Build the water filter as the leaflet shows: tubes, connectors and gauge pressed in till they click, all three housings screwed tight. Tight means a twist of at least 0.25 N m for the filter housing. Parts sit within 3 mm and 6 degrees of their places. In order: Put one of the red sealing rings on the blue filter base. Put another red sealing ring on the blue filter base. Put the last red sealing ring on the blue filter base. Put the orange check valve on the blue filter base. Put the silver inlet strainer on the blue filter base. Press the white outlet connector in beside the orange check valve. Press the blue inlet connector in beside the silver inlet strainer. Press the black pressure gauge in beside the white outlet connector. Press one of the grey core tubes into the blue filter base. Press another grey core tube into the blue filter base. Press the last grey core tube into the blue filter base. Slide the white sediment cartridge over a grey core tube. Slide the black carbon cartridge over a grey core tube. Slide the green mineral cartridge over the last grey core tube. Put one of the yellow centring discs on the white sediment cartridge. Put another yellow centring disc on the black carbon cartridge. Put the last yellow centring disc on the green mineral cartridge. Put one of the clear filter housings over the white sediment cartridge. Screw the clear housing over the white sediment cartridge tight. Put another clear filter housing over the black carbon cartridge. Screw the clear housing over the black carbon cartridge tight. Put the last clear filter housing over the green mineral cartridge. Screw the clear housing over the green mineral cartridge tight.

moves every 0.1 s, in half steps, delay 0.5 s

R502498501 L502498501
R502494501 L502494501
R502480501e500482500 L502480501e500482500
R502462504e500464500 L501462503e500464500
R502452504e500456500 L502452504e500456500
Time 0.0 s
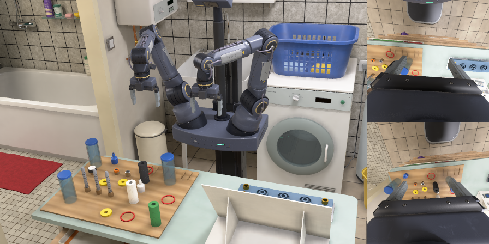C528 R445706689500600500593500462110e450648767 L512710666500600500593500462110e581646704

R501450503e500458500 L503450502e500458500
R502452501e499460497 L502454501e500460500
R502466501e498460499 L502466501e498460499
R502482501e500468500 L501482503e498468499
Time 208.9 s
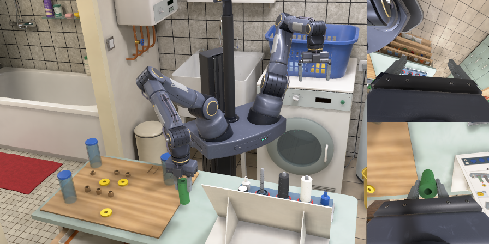C528 R490745582499600500593500463039e459658649 L637697704498598480599500489110e622652791

R601462529e535492480
R599460528e536494476
R601460524e540500469
R601462524e545504465
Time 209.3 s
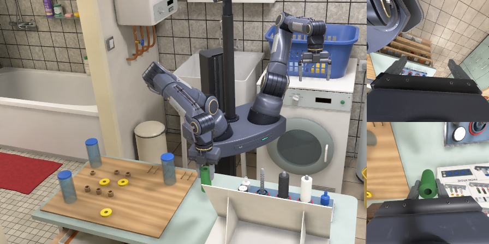C528 R510738588500600500593500463039e464655647 L637697704498598480599500489110e622652791

R600464526e549504466
R595466527e551504467
R589476528e553508468
R575492524e548510472
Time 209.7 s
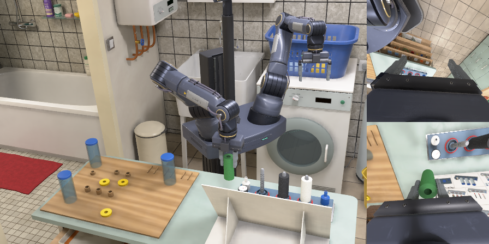C528 R532730594499600500593501463039e473653643 L637697704498598480599500489110e622652791

R547508517e531510480
R516518508
R502516504
R500508500
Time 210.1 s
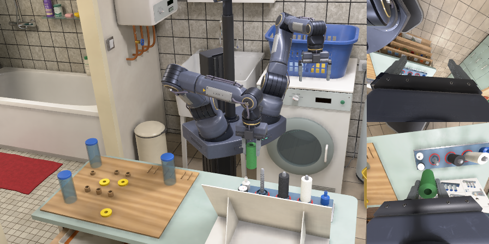C528 R554722599500600500593501463039e484653635 L637697704498598480599500489110e622652791

hold
hold
hold
hold
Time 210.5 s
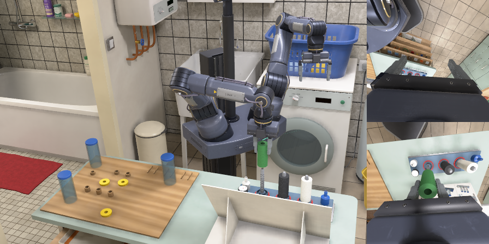C528 R563725602500600500593500463039e491656630 L637697704498598480599500489110e622652791

hold
R496498502
hold
R496498502
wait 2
R499508502
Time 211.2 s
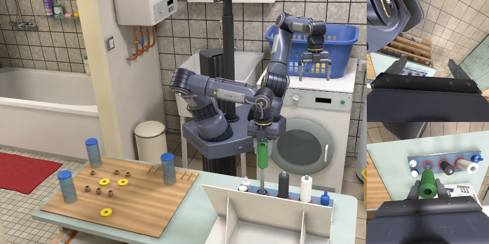C528 R563725602500600500593500463039e491656630 L638697704498598480599500489110e622652791

R501520503
R501530503
R501536503
R499554502e499520483
R498570503e501530474
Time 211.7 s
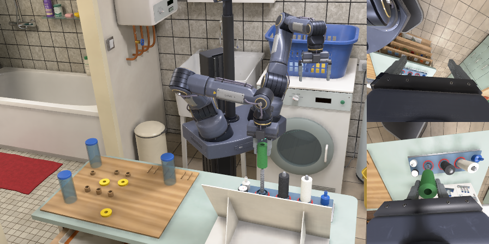C528 R563725602500600500593500463039e491656630 L637697704498598480599500489110e622652791

R498578503
R501576503
R499564502
R499548502
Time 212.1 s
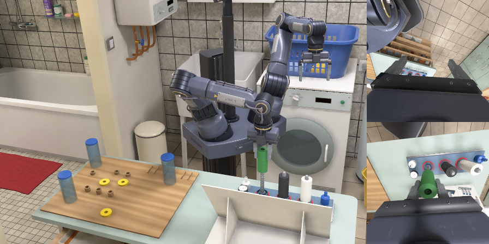C528 R563733602500600500593500463039e491659628 L637697704498598480599500489110e622652791

R498530503
R498520503e499514490
R498510503
hold
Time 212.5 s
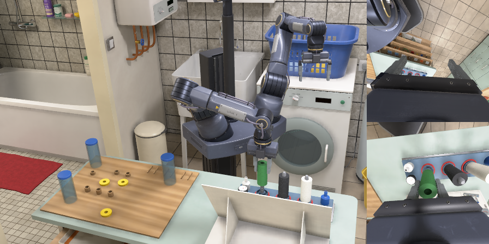C528 R563748602500600500593500463039e492664623 L637697704498598480599500489110e622652791

hold
R499500502500500500517
hold
hold
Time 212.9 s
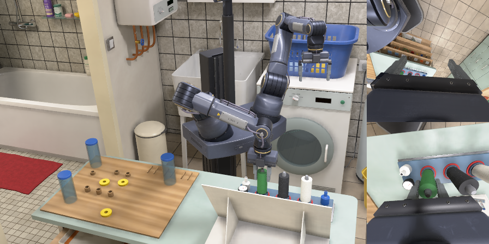C528 R563757602500600500593500463039e493667620 L637697704498598480599500489110e622652791

hold
R499498502
hold
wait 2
R499482502
